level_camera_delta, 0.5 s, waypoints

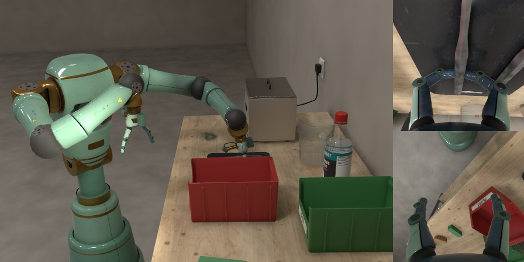R -185 468 1067, 0 100 0, 74 0 67, 83, tips 0 -50 96, 0 49 97. L 138 644 1254, 21 98 -1, 5 0 100, 8, tips 0 11 84, 0 -8 85. Camera 1562, -2 38 93, 100 5 0

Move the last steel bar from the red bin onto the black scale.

R500500500 L500502500500500500505t500503500i500497500
